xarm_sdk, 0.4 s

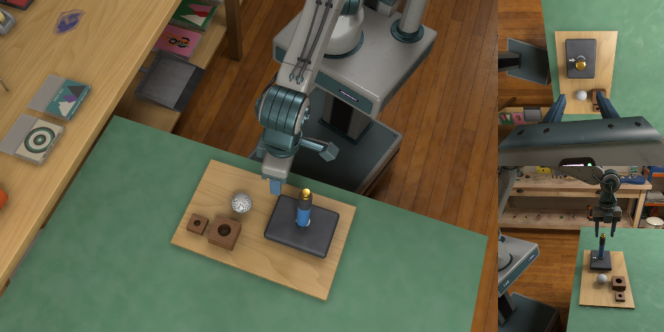R 568 203 239, 0 -1 -100, 92 38 0, 58. Camera 980 495 1172, -36 -33 -87, -63 78 -3
arm.set_servo_cartesian([568.5, 202.8, 239.3, -179.9, 0.5, 112.4])
arm.set_gripper_position(446)

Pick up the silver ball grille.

arm.set_servo_cartesian([580.5, 165.6, 226.2, -179.8, 0.4, 130.1])
arm.set_gripper_position(493)
